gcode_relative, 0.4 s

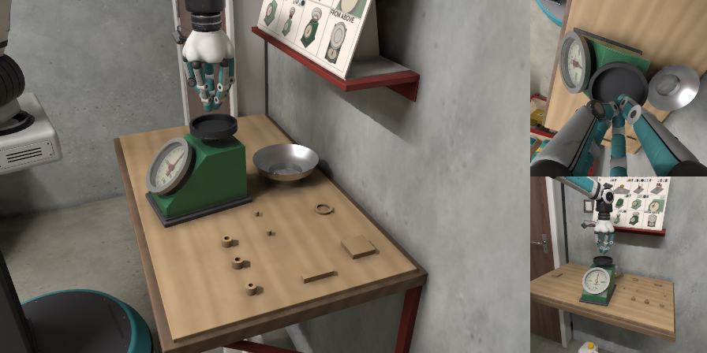R 454 -347 245, 0 0 -100, 77 -63 0, 1, tips 0 -5 146, 12 -5 152, 7 8 147, -6 8 149, -12 -5 153. Base. Camera 55 -1219 604, 45 74 -50, 85 -52 -1

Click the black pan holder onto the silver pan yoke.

G91 G1 X0.0 Y0.0 Z0.0 A0.0 B0.0 C0.0 S157.9
M100 (thumb) 0.0 -52.6 -5.9
M100 (index) 75.4 -24.4 -22.1
M100 (middle) 30.7 43.0 -5.8
M100 (ring) -31.7 43.8 -5.1
M100 (little) -79.8 -25.7 -27.8
